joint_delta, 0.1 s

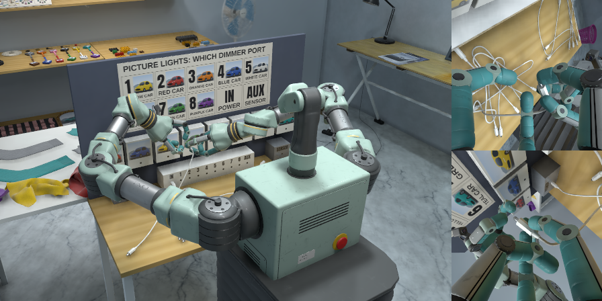R joints 104 33 -101 125 -160 54 127, 539 31 231, 64 63 -43, -76 51 -40, 20, tips 0 28 102, 12 4 148, -12 5 149. L joints 92 32 -75 77 -86 87 -71, 580 49 225, -1 -71 -71, 0 -71 71, 28, tips 0 22 133, 19 -11 132, -19 -11 132. Torso joints 279. Base. Camera -667 623 924, 76 -45 -47, -51 -86 0

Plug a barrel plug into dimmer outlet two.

R500500500500500500500485i492498497m508498497 L516504498477506526475499t500501500i500500500m501500500 B500500500
